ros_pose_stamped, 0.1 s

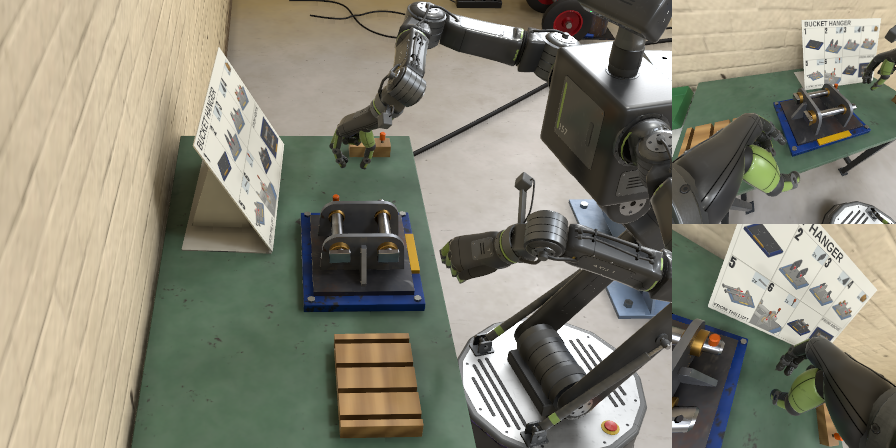R 556 -129 975, -3 1 -100, 83 -55 -3, 28, tips 15 25 124, 24 68 125, 7 69 125, -10 41 66, -22 39 59. L 479 288 1020, -20 -55 -81, -97 25 7, 29, tips 15 -16 124, 15 -77 125, 7 -43 74, -10 -40 66, -21 -39 60. Base. Camera 1106 1419 2072, -25 -75 -61, -96 29 3
right_pose: {position: {x: 0.5562, y: -0.1294, z: 0.9752}, orientation: {x: -0.881, y: -0.473, z: 0.011, w: 0.009}}
right_gripper: {position: 0.0283}
right_thumb: {thumb_x: 0.0153, thumb_y: 0.0251, thumb_z: 0.1243}
right_index: {index_x: 0.0239, index_y: 0.0681, index_z: 0.1254}
right_middle: {middle_x: 0.0066, middle_y: 0.0687, middle_z: 0.1249}
right_ring: {ring_x: -0.0097, ring_y: 0.0405, ring_z: 0.0660}
right_little: {little_x: -0.0217, little_y: 0.0392, little_z: 0.0591}
left_pose: {position: {x: 0.4786, y: 0.2883, z: 1.0197}, orientation: {x: 0.592, y: -0.745, z: 0.160, w: 0.261}}
left_gripper: {position: 0.0294}
left_thumb: {thumb_x: 0.0152, thumb_y: -0.0159, thumb_z: 0.1241}
left_index: {index_x: 0.0150, index_y: -0.0772, index_z: 0.1254}
left_middle: {middle_x: 0.0065, middle_y: -0.0432, middle_z: 0.0737}
left_ring: {ring_x: -0.0098, ring_y: -0.0399, ring_z: 0.0658}
left_little: {little_x: -0.0215, little_y: -0.0388, little_z: 0.0595}
base: {forward: 0.0000, left: 0.0000, turn_left: 0.000}

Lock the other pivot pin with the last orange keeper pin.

right_pose: {position: {x: 0.5277, y: -0.1697, z: 0.9663}, orientation: {x: -0.881, y: -0.473, z: 0.011, w: 0.009}}
right_gripper: {position: 0.0280}
right_thumb: {thumb_x: 0.0154, thumb_y: 0.0250, thumb_z: 0.1243}
right_index: {index_x: 0.0239, index_y: 0.0682, index_z: 0.1254}
right_middle: {middle_x: 0.0066, middle_y: 0.0687, middle_z: 0.1248}
right_ring: {ring_x: -0.0098, ring_y: 0.0402, ring_z: 0.0656}
right_little: {little_x: -0.0215, little_y: 0.0392, little_z: 0.0593}
left_pose: {position: {x: 0.4787, y: 0.2888, z: 1.0194}, orientation: {x: 0.592, y: -0.745, z: 0.160, w: 0.261}}
left_gripper: {position: 0.0292}
left_thumb: {thumb_x: 0.0153, thumb_y: -0.0160, thumb_z: 0.1241}
left_index: {index_x: 0.0153, index_y: -0.0775, index_z: 0.1254}
left_middle: {middle_x: 0.0065, middle_y: -0.0432, middle_z: 0.0738}
left_ring: {ring_x: -0.0098, ring_y: -0.0399, ring_z: 0.0659}
left_little: {little_x: -0.0213, little_y: -0.0388, little_z: 0.0595}
base: {forward: 0.0000, left: 0.0001, turn_left: 0.000}
